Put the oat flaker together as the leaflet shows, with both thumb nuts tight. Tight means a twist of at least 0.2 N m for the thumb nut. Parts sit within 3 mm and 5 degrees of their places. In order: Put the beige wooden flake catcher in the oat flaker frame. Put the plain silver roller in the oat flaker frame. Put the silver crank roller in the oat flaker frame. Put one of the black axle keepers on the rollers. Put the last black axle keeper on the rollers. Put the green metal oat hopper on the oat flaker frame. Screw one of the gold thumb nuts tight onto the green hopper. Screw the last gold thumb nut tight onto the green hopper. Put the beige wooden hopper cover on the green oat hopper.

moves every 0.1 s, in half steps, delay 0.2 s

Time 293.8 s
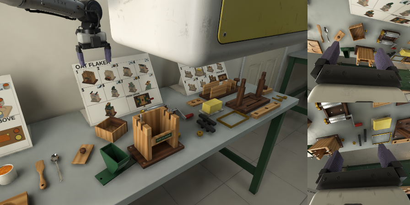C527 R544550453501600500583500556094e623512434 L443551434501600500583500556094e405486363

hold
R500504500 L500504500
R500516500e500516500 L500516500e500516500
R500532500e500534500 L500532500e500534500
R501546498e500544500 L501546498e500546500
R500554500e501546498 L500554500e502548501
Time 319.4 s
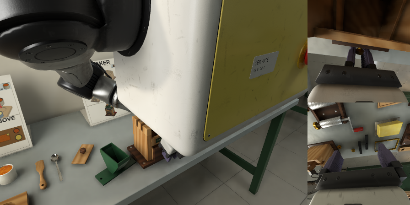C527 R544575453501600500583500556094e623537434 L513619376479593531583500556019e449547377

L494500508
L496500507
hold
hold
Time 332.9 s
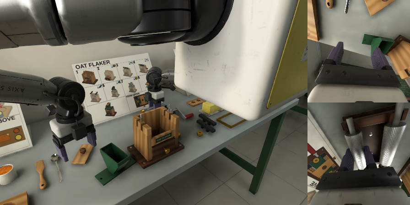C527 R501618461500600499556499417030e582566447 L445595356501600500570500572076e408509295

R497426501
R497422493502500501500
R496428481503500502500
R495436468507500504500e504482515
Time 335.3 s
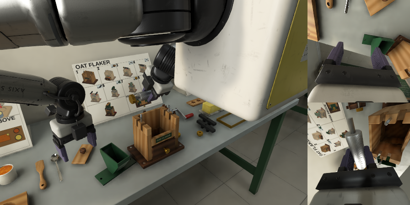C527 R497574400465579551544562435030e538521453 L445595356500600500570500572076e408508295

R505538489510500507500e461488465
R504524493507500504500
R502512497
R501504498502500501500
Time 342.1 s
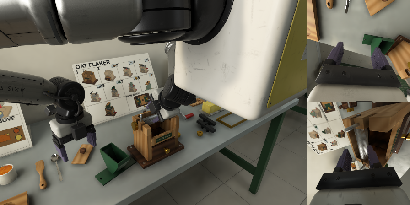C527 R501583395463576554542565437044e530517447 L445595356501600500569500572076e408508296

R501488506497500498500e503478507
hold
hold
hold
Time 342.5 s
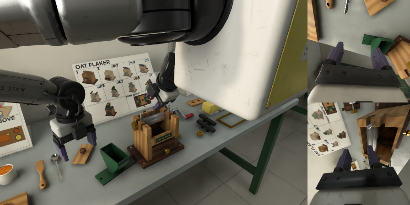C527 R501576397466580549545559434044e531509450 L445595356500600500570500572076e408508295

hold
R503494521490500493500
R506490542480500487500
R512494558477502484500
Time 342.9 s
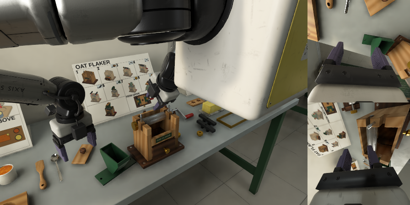C527 R501576398467581548546559433044e533508452 L445595356500600500570500572076e408508295

R512504561477500484504
R511508563477500485500
R511508563477500484500
R511508563477500484500
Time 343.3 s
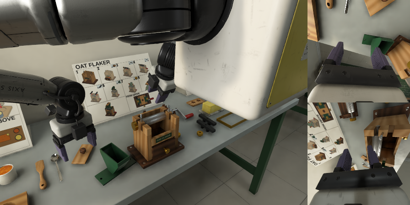C527 R503576410477591533551541424044e550504464 L445595356501600500570500572076e408508295

R511508563477500484500
R510510562477500484500
R509516559477500484500
R511524555477500484500
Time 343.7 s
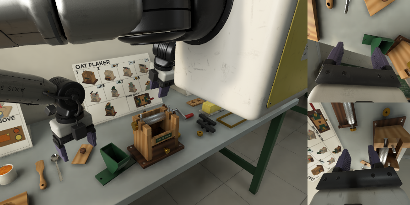C527 R505578424488598517555520419048e565502471 L445595356501600500570500572076e408508295

R512534551477500484503
R511542548477500484500e523518506
R509546547477500484500
R509548547477500484500
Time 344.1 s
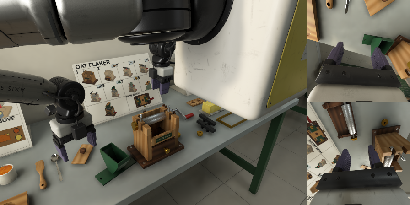C527 R508584436500600499556499417048e573505474 L445595356501600500570500572076e408509295

R508548546477500484497
R508548542477500484500
R507550536478500486500
R508560524484500487500
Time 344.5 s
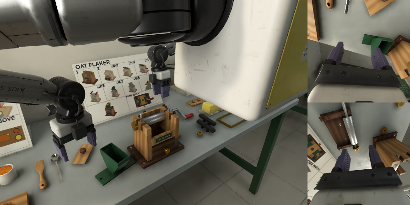C527 R510594446512597481555477419051e574513473 L445595356500600500570500572076e408509295

R506566509491500492500
R506558499495500497500
R505546496497500498500
R504530498
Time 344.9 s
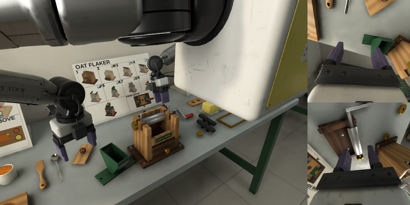C527 R511607450520593470552464423046e572523470 L445595356500600500570500572076e408509295

R501518498498500499500
R500508500
hold
hold
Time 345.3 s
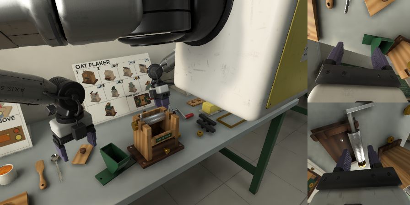C527 R512613449521592468552462423046e571527469 L445595356500600500570500572076e408509295

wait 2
R500504500
R501506498
R501512496
R502516494500500500503
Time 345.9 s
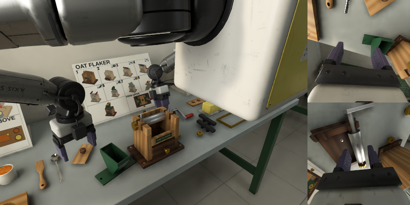C527 R512614449521593469552462423046e571527469 L445595356500600500570500572076e408509295

R503518495
R505518496
R502518497499500502497
R503518495
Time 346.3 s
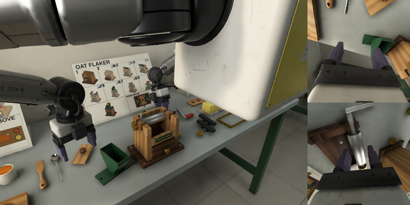C527 R512616448521593469552462423047e570529468 L445595356500600500570500572076e408509295

R502514497
R501508498
hold
hold
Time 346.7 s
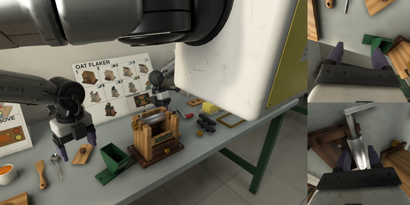C527 R513620448520592468552462423044e570531467 L445595356501600500570500572076e408509295

hold
hold
R500500500
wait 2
R501500498
R502498497500500500460
R501498498500500500460
R500500500500500500460
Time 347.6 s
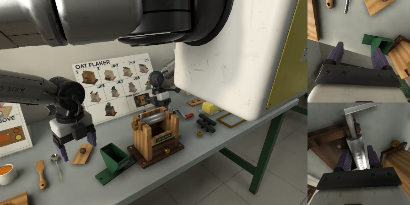C527 R513620447520593468552462423044e571531467 L445595356500600500570500572076e408509295

hold
hold
R500500500500500500466
hold
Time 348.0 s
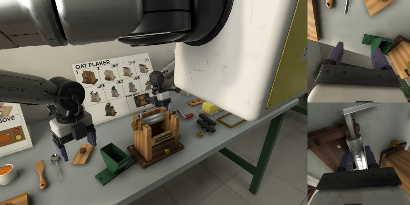C527 R513620447520593468552462423031e571531467 L445595356500600500570500572076e408509295

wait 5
R500494500
R500486500502500501500
R500470500
R502456501503500499500
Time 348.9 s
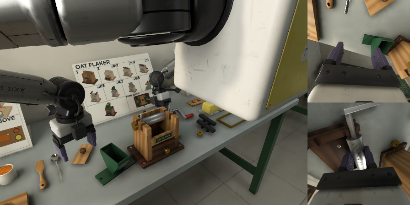C527 R513620447520593469552463423030e571531468 L445595356500600500570500572076e408509295

R499442502504500501500
R496426502505498503500e511448517
R495424497505498503500
R494428491508500503500
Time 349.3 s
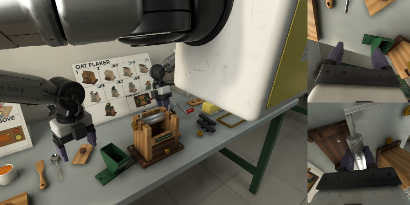C527 R513608447518594472553466422030e574523471 L445595356501600500569500572076e408508295

R490436479513500506500
R487436472517500511500
R484440466518500512500
R482444462518500512500e484456502
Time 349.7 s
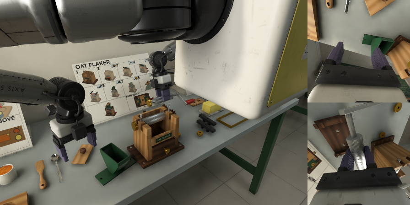C527 R511594443513597481555477420030e575513473 L445595356501600500569500572076e408508296

R480446458518500512500
R481444461518500512500
R483444460518500512500
R484446458518500512500
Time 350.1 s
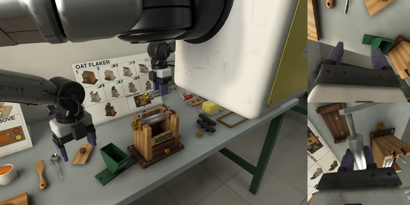C527 R507583434503600495556494418030e571504473 L445595356501600500569500572076e408508296

R485452454520500513500e460464488 Le500502500
R487458451520500513500
R491468448521500512500
R494478448523500513500
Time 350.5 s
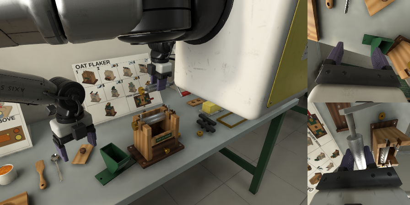C527 R504573424492599510556513418030e564497471 L445595356500600500570500572076e408508296

R499488444522500514500
R501492441522498514500
R502494439520498513500
R500496438520500513500
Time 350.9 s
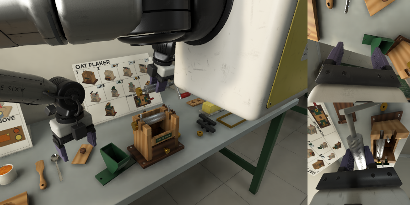C527 R504571414483596524554530421030e554496467 L445595356500600500570500572076e408508296

R500496438523500513500
R501496441523500513500e418512436
R502504446522500514500
R502514453522500514500
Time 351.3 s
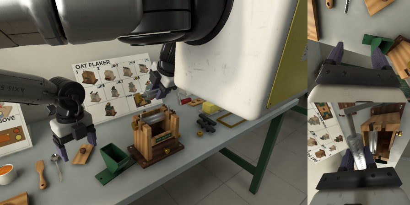C527 R504570400473588539550548428030e539499457 L445595356500600500570500572076e408508296

R503528466523500513500
R502540479523500513500
R502542489518500512500
R503536492513500509500
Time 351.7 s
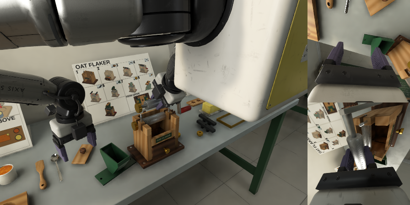C527 R504576392464577553543564437030e524505443 L445595356500600500570500572076e408509295

R502524497509500504500
R501514498508500503500
hold
hold
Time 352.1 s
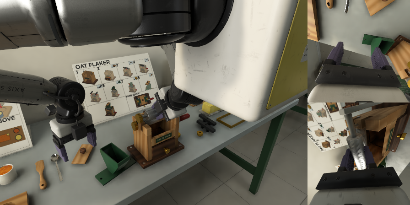C527 R505583390459569560539573443030e519513435 L445595356500600500570500572076e408509295

R500496500
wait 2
R500498500
R500500500
R500504500
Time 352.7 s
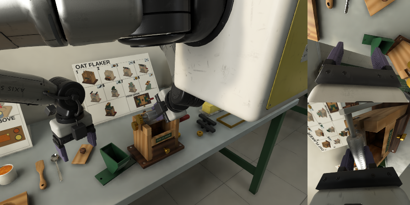C527 R505584390459569560539573443030e519513434 L445595356501600500570500572076e408509295

R497506501
R497506501
R500506500
R501508498
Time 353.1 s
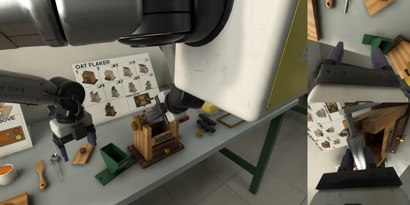C527 R504586391459569560539573443030e519514434 L445595356501600500570500572076e408509295

R501508498
R500506500
R500504500
hold
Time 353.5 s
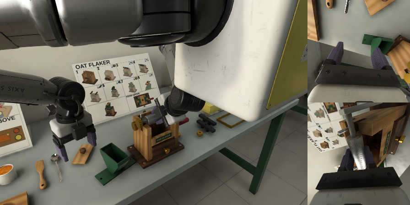C527 R504588391459569560539573443030e519516434 L445595356501600500570500572076e408509295

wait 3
R500498500
R500500500
R500502500
R501504498
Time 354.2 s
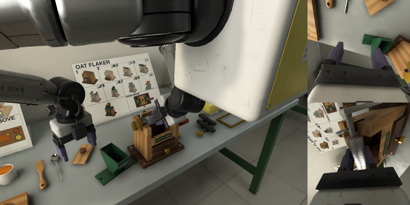C527 R504589391459569560539573443030e519516433 L445595356501600500570500572076e408509295

R501506498
R500504500
R501506498
R501506498
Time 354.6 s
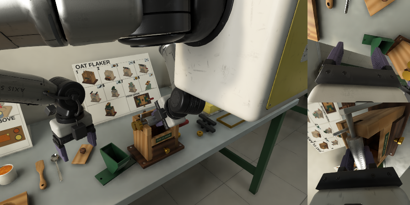C527 R504590391459568560539573444030e519517433 L445595356501600500570500572076e408509295

R502506497
R502506497
R502506497
R501506498
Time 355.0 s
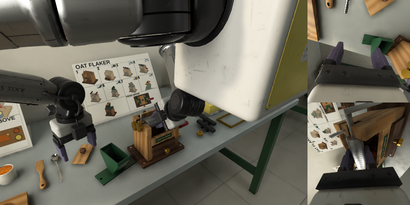C527 R504592391459568560539573444030e519519433 L445595356500600500570500572076e408509295

R501506498
R501506498e506514502
R501504498
R502504497e513522506
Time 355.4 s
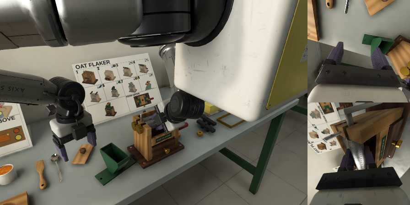C527 R504594391459569560539573444030e519520433 L445595356500600500570500572076e408508295

R502504497
R501504498
R501496498
hold
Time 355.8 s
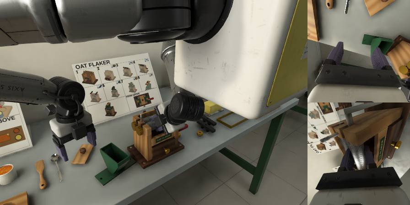C527 R504595391458568560538573444030e521523434 L445595357500600500569500572076e408508296

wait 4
R501498498
R503502499500502500514
R503502499500502500507
hold
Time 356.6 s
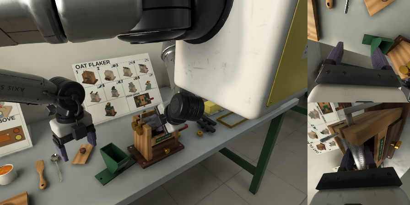C527 R504595391458569560539573443030e521523434 L445595356500600500570500572076e408508296

hold
hold
hold
hold
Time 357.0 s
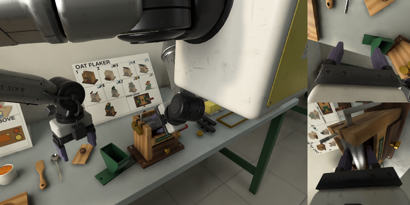C527 R505595391459569560538573443037e521523434 L445595356501600500569500572076e408508296

hold
hold
R502494497
R504488493
R509478487
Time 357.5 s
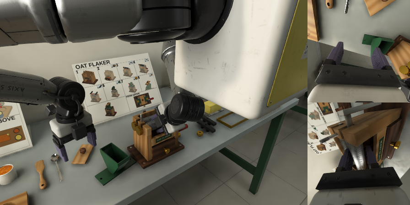C527 R505595390459569560538573443037e521523434 L445595356500600500570500572076e408508296

R511468483
R507458493493498493500
R502454508486496486500
R498452525483494482500
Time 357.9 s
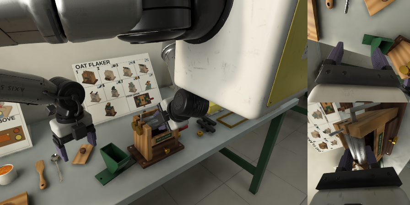C527 R507588388460571558540571442037e521521435 L445595356501600500570500572076e408508296

R496454531480494479500
R499460533480494480500
R504470534481494482500
R504484519488496489500
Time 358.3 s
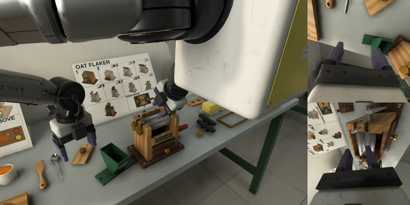C527 R506578394469583546552555435037e529509448 L445595356500600500570500572076e408508296

hold
R498500499
hold
hold
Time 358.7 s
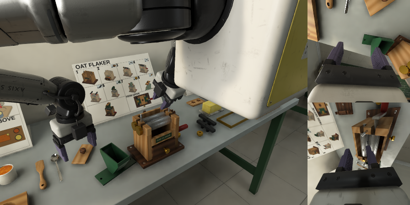C527 R507576396472587541556549433037e533506452 L445595356501600500570500572076e408508296

hold
R507498514496490495500
R514496529492480487500
R521500538489478483500
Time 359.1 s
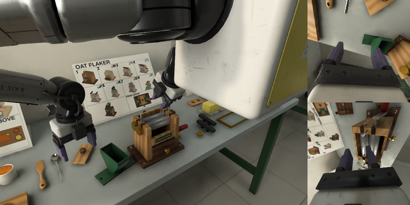C527 R507576397472587540557548433037e533506452 L445595356500600500570500572076e408508296

R523506537489478483500
R524510535490476486500e552470537
R526510537490476486500
R528510538488478485500
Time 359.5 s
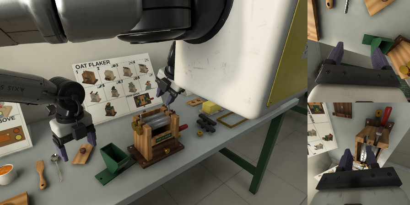C527 R512577405477593528574535443037e546498462 L445595356501600500569500572076e408508296

R528510538489478483500 L500500500
R528510538491478484500
R525510538490478486500
R526510537488478485500
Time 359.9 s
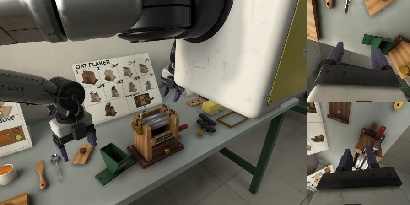C527 R518579414484597517586522454037e557493468 L445595356501600500569500572076e408508296

R529510536489478483500e548486518
R531514530491478484500e553510518
R532516524492476487503e554520519
R536518519494474491500e554528517
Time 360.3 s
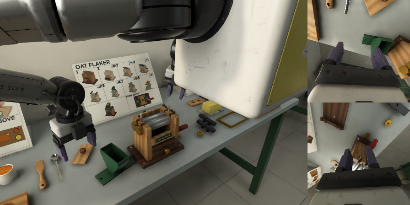C527 R524582421494599508595508469037e568491472 L445595357500600500570500572076e408508296

R538520515498472496500e555534515
R542526509499470497500e554542512
R543524504499472497496e554540509
R543526504499472497500e555540508
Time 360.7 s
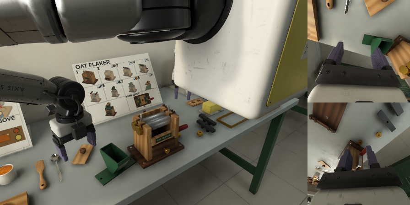C527 R531586424497600504599504486040e577496475 L445595356501600500570500572076e408508296

R543526504498470499500e555538503
R543528504497472498500e558538500
R544528503498472496500e556536499
R543528504499472497500e553534497
